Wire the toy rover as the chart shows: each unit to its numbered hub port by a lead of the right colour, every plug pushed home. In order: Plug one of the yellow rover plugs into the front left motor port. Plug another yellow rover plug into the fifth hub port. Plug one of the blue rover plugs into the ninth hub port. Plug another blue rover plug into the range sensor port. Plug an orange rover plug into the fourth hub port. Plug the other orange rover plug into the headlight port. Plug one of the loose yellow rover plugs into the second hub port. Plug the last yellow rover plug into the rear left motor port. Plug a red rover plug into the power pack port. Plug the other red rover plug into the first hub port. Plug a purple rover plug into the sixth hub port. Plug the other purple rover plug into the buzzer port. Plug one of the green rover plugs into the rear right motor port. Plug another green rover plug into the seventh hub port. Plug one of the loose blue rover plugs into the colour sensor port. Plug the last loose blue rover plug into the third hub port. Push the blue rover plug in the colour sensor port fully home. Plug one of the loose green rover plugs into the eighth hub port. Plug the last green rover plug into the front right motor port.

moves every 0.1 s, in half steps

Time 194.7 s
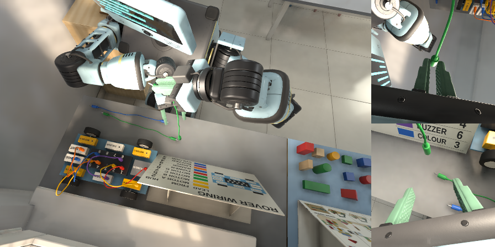C567 R497681330515586451404500471065e412638358 L486603320423554533461501408012e577630320

hold
hold
hold
hold
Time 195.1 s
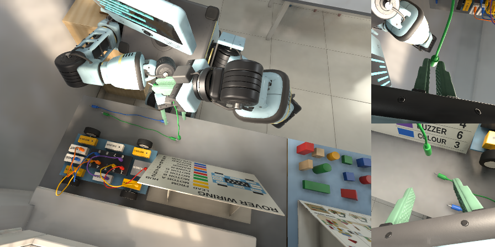C567 R497681330515586451404500471065e412638358 L486603320423554533461501408012e577630320

hold
hold
hold
hold
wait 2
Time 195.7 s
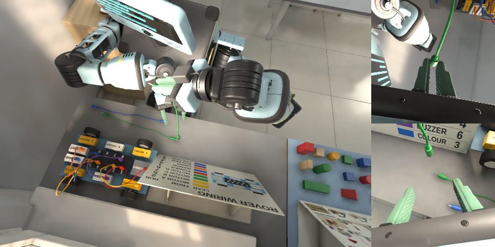C567 R497681330515586451404500471065e412638358 L486603320423554533461501408012e577630320

hold
hold
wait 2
R504502487500500500471
R506506470502500498500
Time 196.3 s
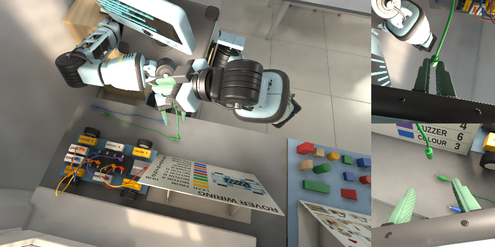C567 R498681328515586451404501471054e412638358 L486603320423554533461501408012e577630320

R509510451501500494500
R510512439500500492500
R511508443501500494500
R512504455499500496500
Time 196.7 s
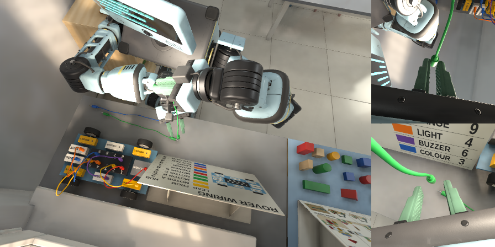C567 R500683316519585452404505471036e414643356 L486603320423554533461501408012e577630320

R509502472
R505500485
hold
hold
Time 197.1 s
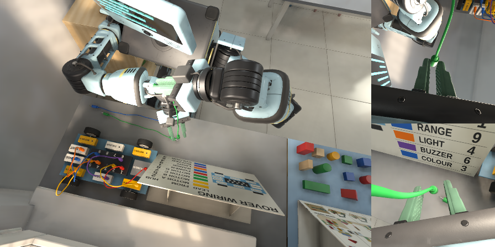C567 R501683313520585451404506471036e415644356 L486603320423554533461501408012e578630320

R500500500500500500464
hold
hold
hold
